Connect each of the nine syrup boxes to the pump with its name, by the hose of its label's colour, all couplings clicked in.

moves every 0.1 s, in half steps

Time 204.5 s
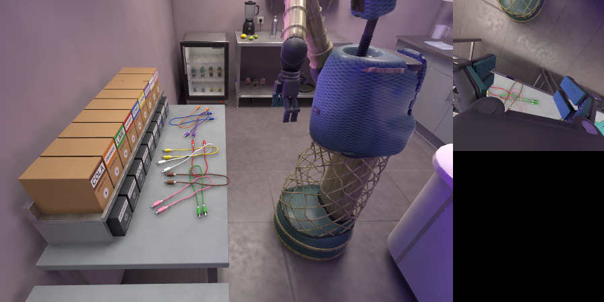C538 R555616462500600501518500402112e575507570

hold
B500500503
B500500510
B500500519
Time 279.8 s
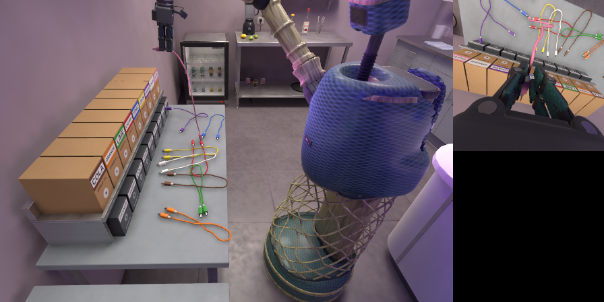C538 R434572523488599499503499400015e541531591

R494580586e511544568
R498576593e517546568
R502572598e522548569
R505568601e524550568
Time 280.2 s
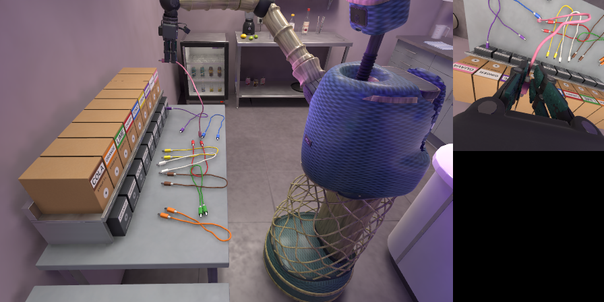C538 R434590544488599499503499400015e544541606

R506566603e527552565
R505568601e526554561
R506572597e525554557
R503582587e521556552
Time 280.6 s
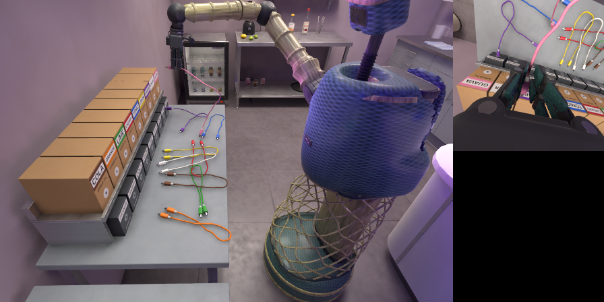C538 R435605567488599499503499400015e550553620

R501592575e515558546
R500604561502502499500e510556539
R499612544e503552530
R495618525e494546521
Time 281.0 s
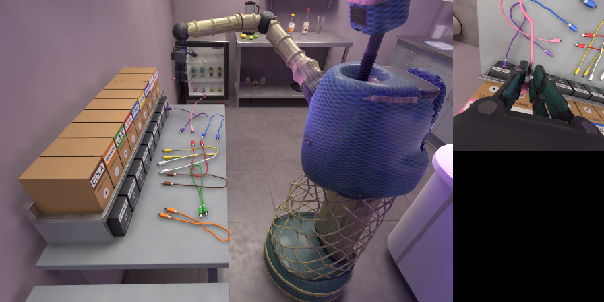C538 R435628581488599499502500400015e552566629

R492618509e487538512
R491622499e480534504
R489620493e474532498
R484616490e466528492
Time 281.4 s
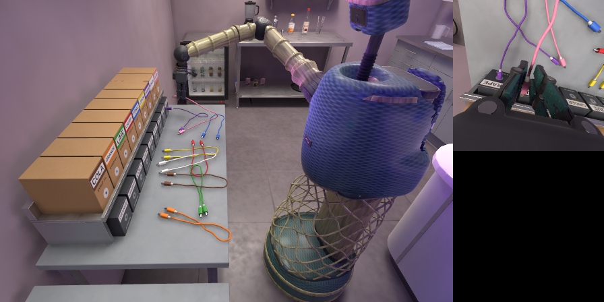C538 R433655582489599500502500400015e548573630

R479612488e460524486
R473596488e455520479
R466576486e454516475
R467552488
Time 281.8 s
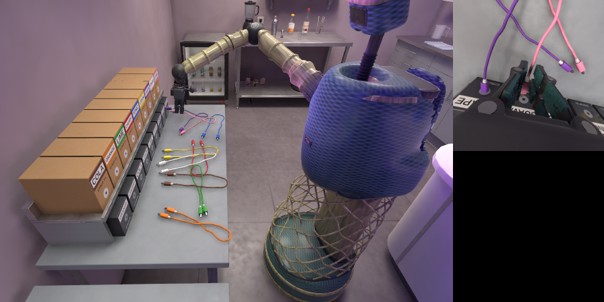C538 R427677580489599499502500400015e537578625

R474534490
R485514492
hold
hold
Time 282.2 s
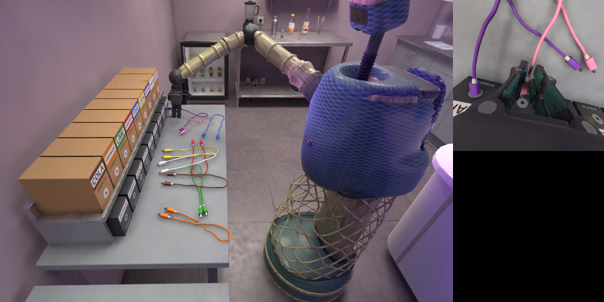C538 R423682579488599499502500400015e533579622

hold
hold
hold
hold
R502498499
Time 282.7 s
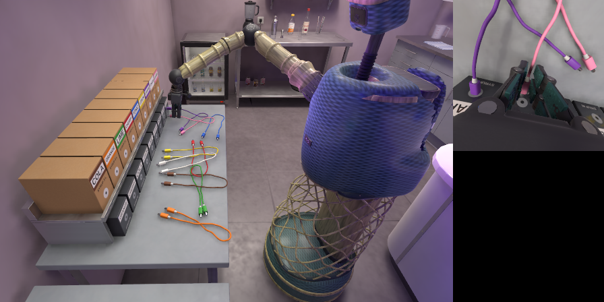C538 R423682579488599499502500400015e533579622

hold
R502498499
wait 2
R494498494
R486500490501500502500
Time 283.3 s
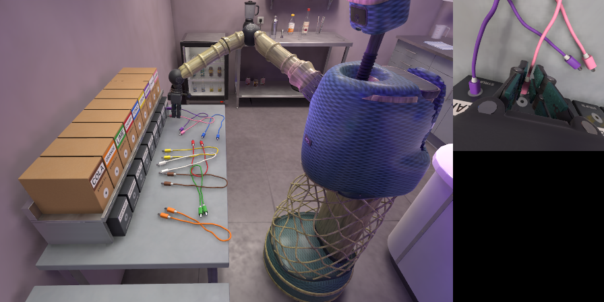C538 R422682578488599499503500400015e533579622

R482500489
R484500490
R490498495
R493498498
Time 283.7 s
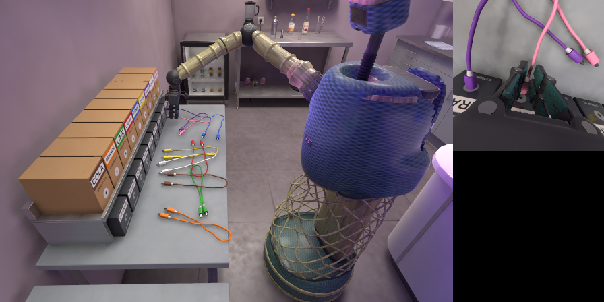C538 R419682577488599500502500400015e530578619

R495498497
R495500497
R493500498
R493498498
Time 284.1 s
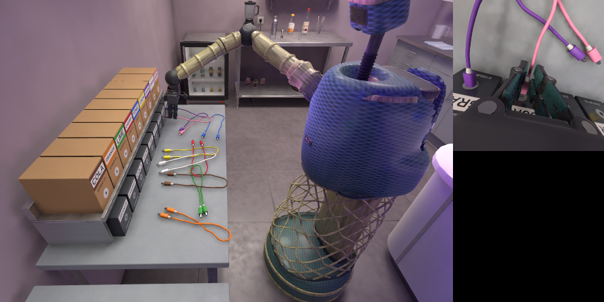C538 R418682577488599500502500400015e528578618

R493498498
R491498499
hold
hold
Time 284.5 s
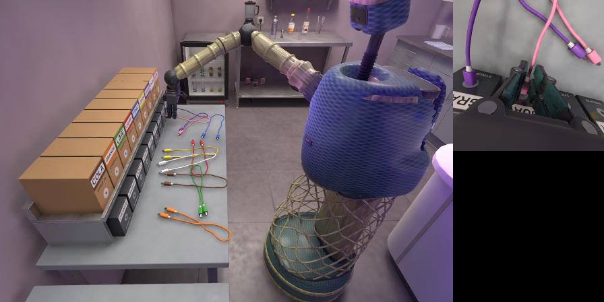C538 R417682577488599500502500400015e528578617

hold
R489500497
R482500497
R480498498e489508493
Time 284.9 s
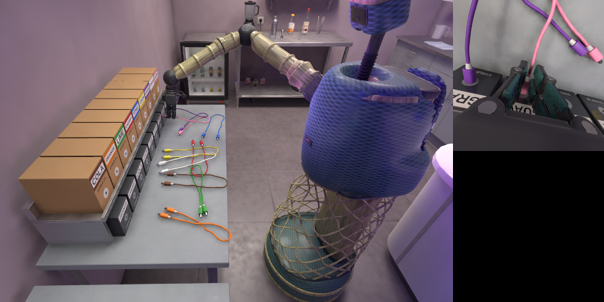C538 R415682576488599500502500400015e526578616

R479500498
R477500499
R479500498
hold
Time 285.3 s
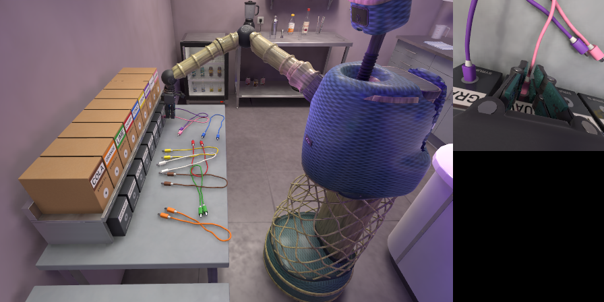C538 R414682577490599500503500400015e525579615

R480500498
R491500499
R500500500
R501500497
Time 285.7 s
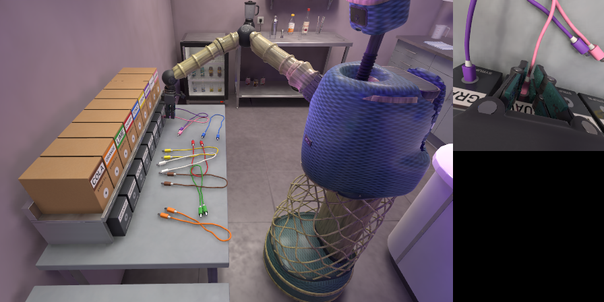C538 R414682576488599500502500400015e525579615

hold
R499498498
hold
R500498500500498500513
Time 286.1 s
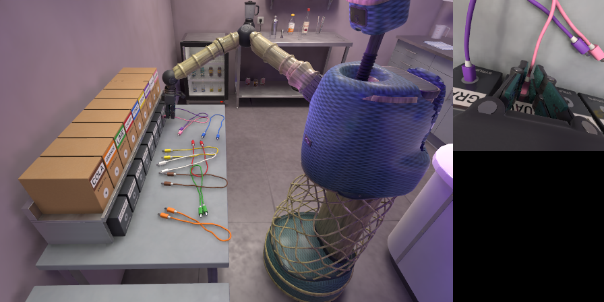C538 R414682576488599500503500400015e526579616

hold
hold
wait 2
R501500497
hold
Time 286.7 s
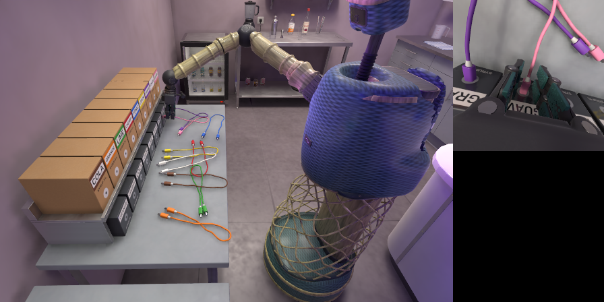C538 R414682577488599500503500400028e526579616

hold
hold
R511464496
R524434488500498500516e531478518
R535436464501486502500
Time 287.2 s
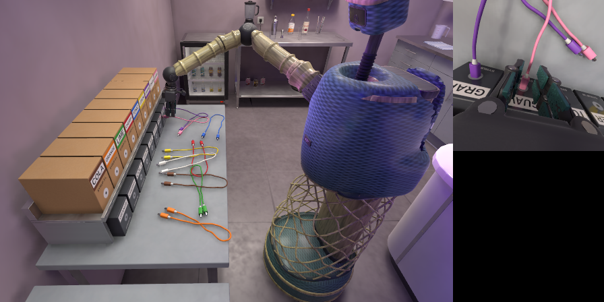C538 R417676576488599499504500400028e529576618

R541462445500472500500
R539482444499460498500
R531494452500450500500e510508512
R530498461500446500500e508512512
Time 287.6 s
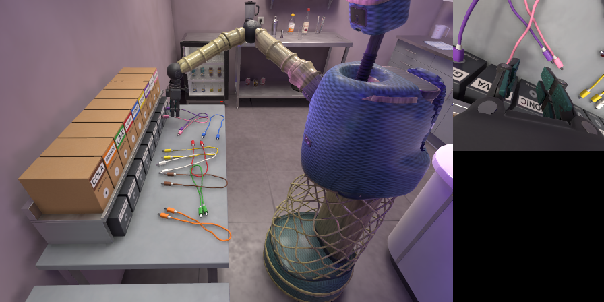C538 R425670564488599496532500405044e533575620

R528498462499446498500e505510509
R525498459500446500500e499510504
R525502459500446500500e499512504
R525504459500446500500e496510501
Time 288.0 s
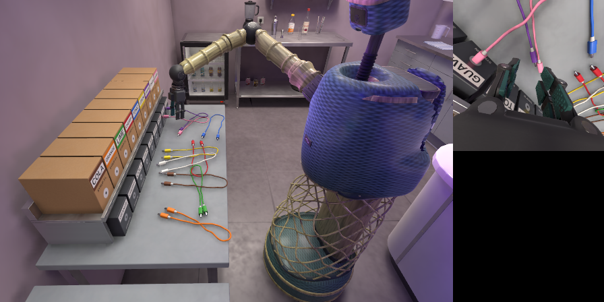C538 R430670556490599492568501427044e534577622

R525508459500446500500e491510497
R519518462500446500500e489514497
R514530470499448498500e484518495
R500542485499464498500e481520492
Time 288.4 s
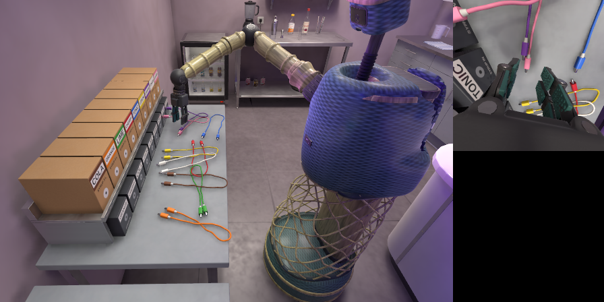C538 R435674548495599489592500460044e531579621

R488546502500482500500
R489530506500492500500
hold
hold
